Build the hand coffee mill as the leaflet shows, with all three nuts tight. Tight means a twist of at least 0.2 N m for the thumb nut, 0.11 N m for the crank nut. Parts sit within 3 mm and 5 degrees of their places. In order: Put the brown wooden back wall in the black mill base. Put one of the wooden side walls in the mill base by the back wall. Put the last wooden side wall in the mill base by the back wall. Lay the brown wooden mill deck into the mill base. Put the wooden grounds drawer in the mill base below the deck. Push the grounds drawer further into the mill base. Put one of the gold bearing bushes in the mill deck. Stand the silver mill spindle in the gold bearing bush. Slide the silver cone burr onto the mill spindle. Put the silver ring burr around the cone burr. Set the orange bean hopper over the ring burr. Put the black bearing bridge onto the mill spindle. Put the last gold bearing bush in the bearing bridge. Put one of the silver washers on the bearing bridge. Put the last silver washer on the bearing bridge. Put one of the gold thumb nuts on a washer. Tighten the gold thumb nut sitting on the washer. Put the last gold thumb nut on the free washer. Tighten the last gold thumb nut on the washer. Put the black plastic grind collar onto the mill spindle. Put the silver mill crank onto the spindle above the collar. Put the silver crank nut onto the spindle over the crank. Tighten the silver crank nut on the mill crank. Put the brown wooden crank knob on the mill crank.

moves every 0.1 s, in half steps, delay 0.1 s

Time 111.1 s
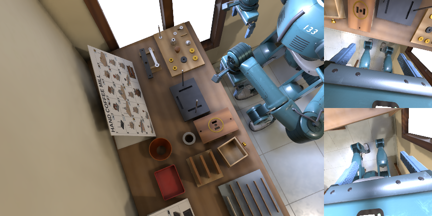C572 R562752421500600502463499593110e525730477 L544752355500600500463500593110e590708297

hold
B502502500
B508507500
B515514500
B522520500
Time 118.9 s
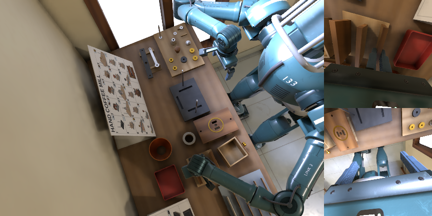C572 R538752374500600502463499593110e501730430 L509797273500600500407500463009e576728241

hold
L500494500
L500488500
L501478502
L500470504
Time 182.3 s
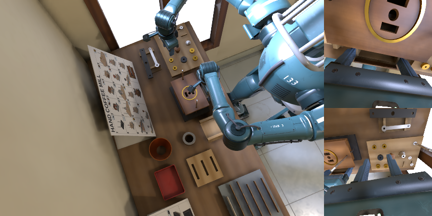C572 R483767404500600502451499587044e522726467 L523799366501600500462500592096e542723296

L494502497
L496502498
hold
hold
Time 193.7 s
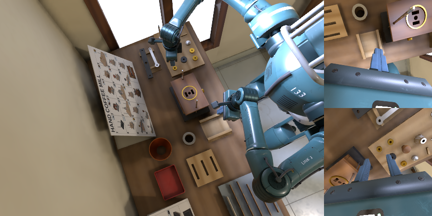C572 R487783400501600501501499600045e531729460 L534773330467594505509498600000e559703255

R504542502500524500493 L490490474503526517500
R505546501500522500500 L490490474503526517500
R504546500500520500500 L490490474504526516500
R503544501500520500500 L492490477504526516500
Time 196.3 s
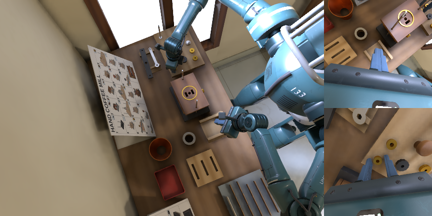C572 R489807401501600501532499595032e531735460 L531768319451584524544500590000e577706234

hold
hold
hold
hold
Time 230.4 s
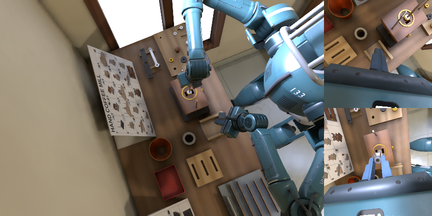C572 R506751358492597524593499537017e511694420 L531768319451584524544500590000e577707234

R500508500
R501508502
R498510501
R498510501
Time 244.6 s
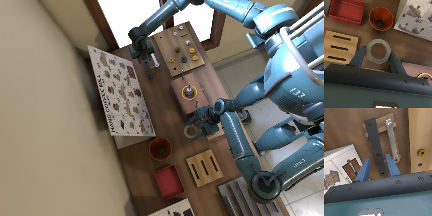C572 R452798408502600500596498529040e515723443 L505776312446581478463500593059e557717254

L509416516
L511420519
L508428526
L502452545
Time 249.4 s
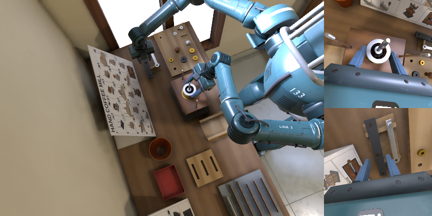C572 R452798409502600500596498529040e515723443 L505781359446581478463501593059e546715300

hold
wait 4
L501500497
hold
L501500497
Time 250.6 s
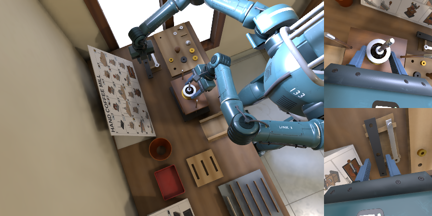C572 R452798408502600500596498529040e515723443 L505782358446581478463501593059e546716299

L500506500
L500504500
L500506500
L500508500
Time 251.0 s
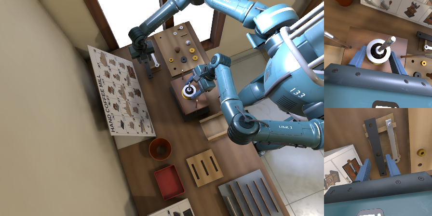C572 R452798408502600500596498529040e515723443 L505783359446581478463500593059e546716299

L500498500500500500500
hold
hold
hold
hold
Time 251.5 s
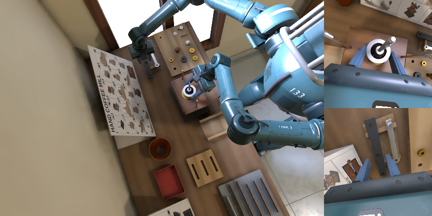C572 R452798409502600500596498529040e515723443 L505783359446581478463500593059e546716299

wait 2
L502500499
L503500501
hold
L501502502
L503504501
L502506499
L500508500
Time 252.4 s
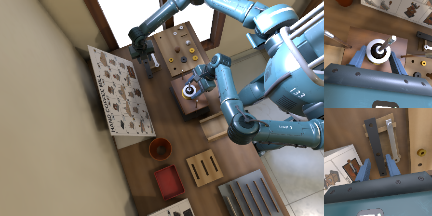C572 R452798408502600500596498529040e515723443 L505783359445581478463500593059e546716299

hold
L500498500500500500500
hold
hold
hold
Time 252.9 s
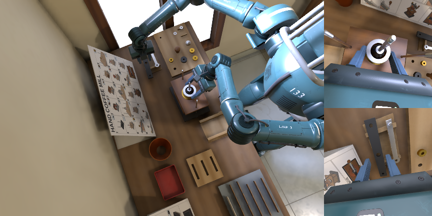C572 R452799409502600500596498529040e515723443 L505783359445581478463500593059e546716300

hold
hold
L500500500499500498515
hold
hold
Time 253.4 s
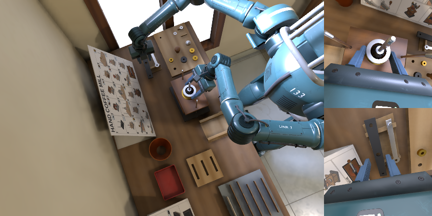C572 R452798408502600500596498529040e515723443 L505783359446581478463501593065e546716300

hold
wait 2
L504496502
L509488504
L516476504
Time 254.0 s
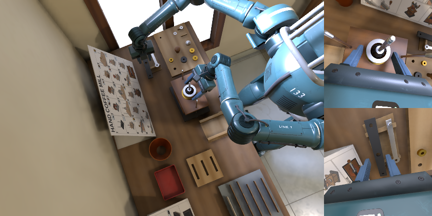C572 R452798408502600500596498529040e515723443 L505782359446581478463501593074e546716300

L522466506
L524456509
L523450508
L520440498502500496500
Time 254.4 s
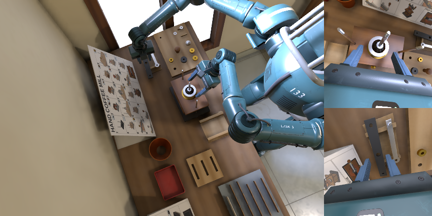C572 R452798408502600500596498529040e515723443 L509775360446581478463501593074e546712300

L516430488505500493500
L512422481504498491500
L509424479503500489505
L498446460502506492500
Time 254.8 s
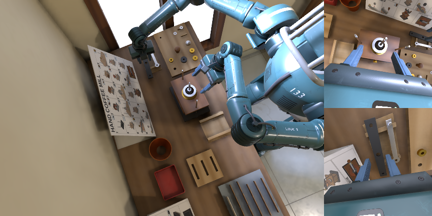C572 R452798408502600500596498529040e515723443 L513760358449584480463500593074e547705295

L485472437500512493509
L476492422500516493500
L471502417503516494506
L468504412503516494500e520522406
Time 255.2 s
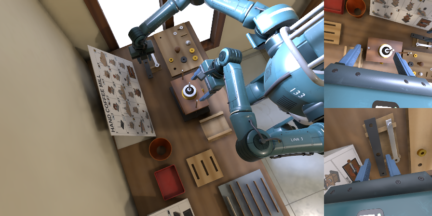C572 R452798408502600500596498529040e515723443 L511752346453587485471501596086e550702281

L466504411500518493505
L463510415500518493500
L463518422501516495503
L455532434500516496500
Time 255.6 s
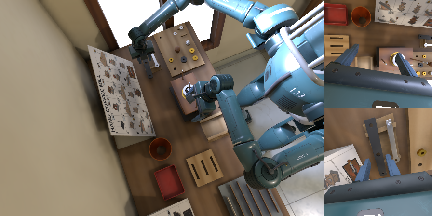C572 R452798408502600500596498529040e515723443 L503754327456590493484500599097e555706261

L447546443498516497503
L444554447500516496500
L444556447501516497503
L443556449501516497500
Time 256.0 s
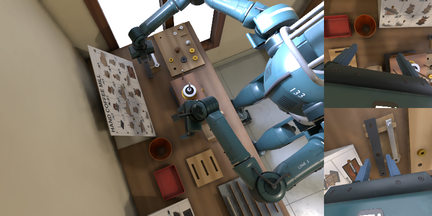C572 R452798409502600500596498529040e515723443 L492763314459591498496501600103e558714253

L441556453501514497503
L441556453499514498500
L444554454499516498500
L455550461501512497500
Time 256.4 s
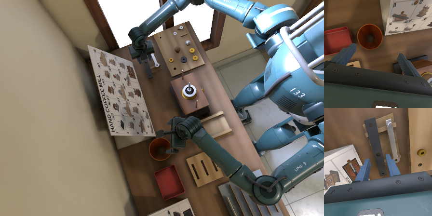C572 R452798409502600500596498529040e515723443 L480775303461592503508500600109e558722252

L467546475499508498500
L479542491
L486540503
L489540504
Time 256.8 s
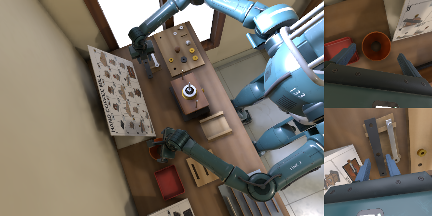C572 R452798408502600500596498529040e515723443 L472786297463593505515501599109e556728254

L491538500
L495528499
L497516499
L498506501
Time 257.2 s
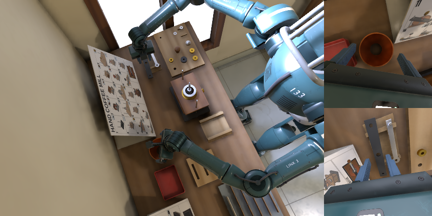C572 R452798409502600500596498529040e515723443 L470794298463593505514501599109e555732257

hold
hold
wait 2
L500502500
L501506497502500499500
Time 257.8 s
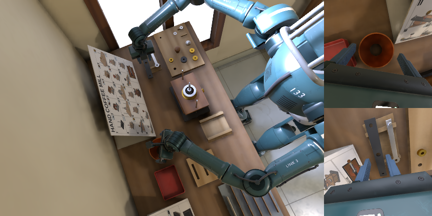C572 R452798408502600500596498529040e515723443 L470795298463593505514501599109e555732257

L501508497
L501508497
L502510499
L501512497
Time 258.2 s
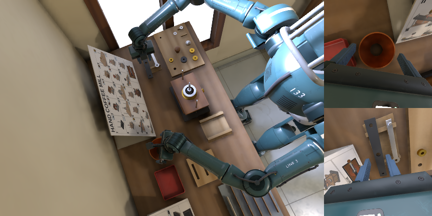C572 R452798408502600500596498529040e515723443 L470796297463593505515500599109e556733257

L499510498
L500508500
L503508501
L502508499
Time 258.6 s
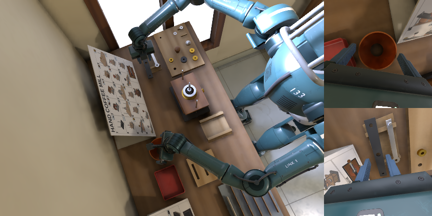C572 R452798408502600500596498529040e515723443 L470799297463593505514500599109e556734257

L499508498
L500510500
L501510502
L500510500
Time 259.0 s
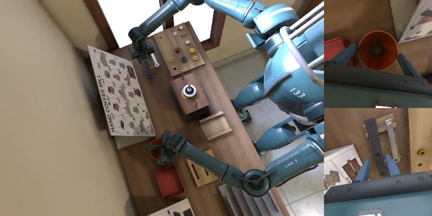C572 R452798409502600500596498529040e515723443 L470801297463593505514500599109e556735257

L498510501
hold
L500504500
hold
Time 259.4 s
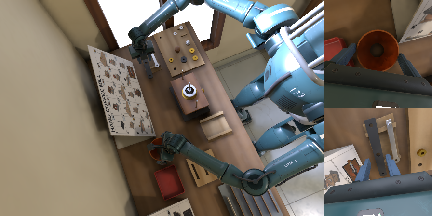C572 R452798409502600500596498529040e515723443 L470802297463593505515500599109e556736258

hold
hold
L500498500500500500481
hold
hold
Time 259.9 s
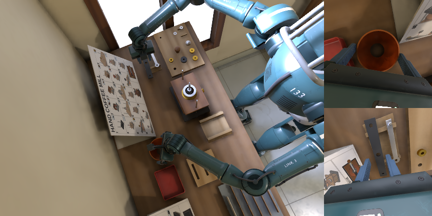C572 R452798409502600500596498529040e515723443 L470802297463593505514500599106e556736258

hold
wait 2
L500494500
L500484500
L500470500
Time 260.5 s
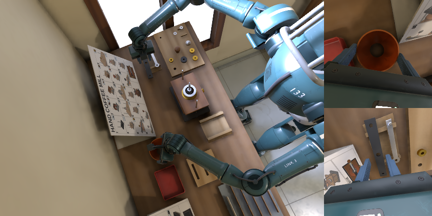C572 R452798408502600500596498529040e515723443 L470802297463593505515500599103e556736258

L504460502
L506454503
L510450506
L514446517500504500500
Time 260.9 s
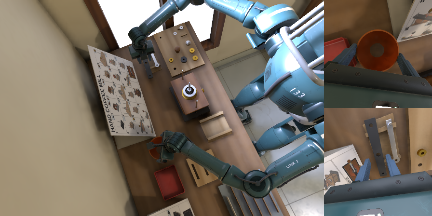C572 R452798408502600500596498529040e515723443 L471794297463593505514500599103e556732256

L518440531500510500500
L522436538500512500500
L526436541500512500500
L527434542500512500500
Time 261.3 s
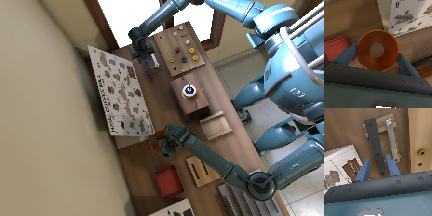C572 R452798409502600500596498529040e515723443 L475782303464593507520500598103e556726255

L527432542500514500500
L526434541500514500500
L525436539502512499500
L525438539500512500500
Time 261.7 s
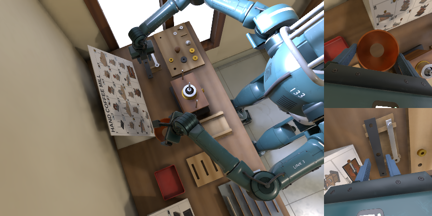C572 R452798409502600500596498529040e515723443 L480767312464593511530500595103e556718255

L524440542500512500500
L523444549500510500500
L525450555500508500500
L529462562
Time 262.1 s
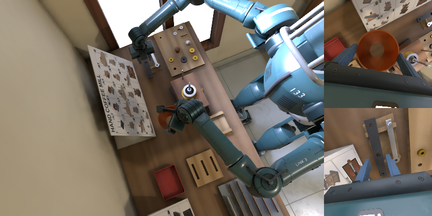C572 R452798408502600500596498529040e515723443 L486754322465593514538500593103e555712258

L530468568500502500500
L531472567
L535472565
L538474563
